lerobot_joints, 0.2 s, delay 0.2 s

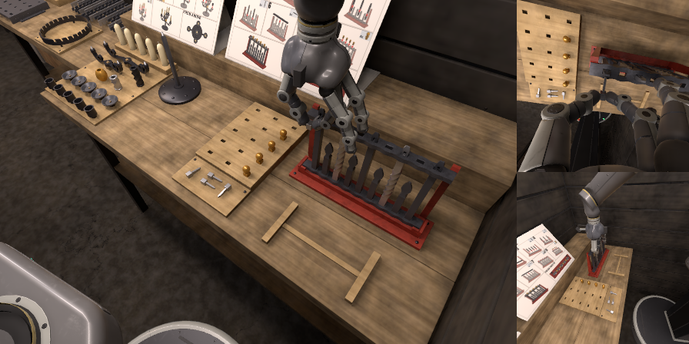R joints -16 39 -42 94 11 67 39, 622 -150 231, 1 -2 -100, -6 -100 2, 7, tips 0 -17 175, 30 94 176, 0 14 178, -30 94 176. Torso joints 834. Base. Camera 170 -303 668, 52 33 -79, 47 -88 -6
{"j1.pos": -15.8, "j2.pos": 38.7, "j3.pos": -42.3, "j4.pos": 94.5, "j5.pos": 10.5, "j6.pos": 67.4, "j7.pos": 39.2, "grip.pos": 5, "thumb_x.pos": 0.0, "thumb_y.pos": -16.7, "thumb_z.pos": 175.4, "index_x.pos": 30.3, "index_y.pos": 94.4, "index_z.pos": 176.2, "middle_x.pos": 0.0, "middle_y.pos": 14.1, "middle_z.pos": 177.6, "ring_x.pos": -30.3, "ring_y.pos": 94.2, "ring_z.pos": 175.9, "t1.pos": 834.4, "forward.pos": 0.0, "left.pos": 0.0, "turn_left.pos": 0.0}

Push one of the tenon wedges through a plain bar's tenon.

{"j1.pos": -15.7, "j2.pos": 39.4, "j3.pos": -42.4, "j4.pos": 93.7, "j5.pos": 11.3, "j6.pos": 67.2, "j7.pos": 40.3, "grip.pos": 0, "thumb_x.pos": 0.0, "thumb_y.pos": -11.0, "thumb_z.pos": 173.2, "index_x.pos": 30.3, "index_y.pos": 94.6, "index_z.pos": 176.1, "middle_x.pos": 0.0, "middle_y.pos": 4.2, "middle_z.pos": 173.9, "ring_x.pos": -30.3, "ring_y.pos": 95.1, "ring_z.pos": 175.7, "t1.pos": 834.5, "forward.pos": 0.1, "left.pos": 0.0, "turn_left.pos": 0.0}
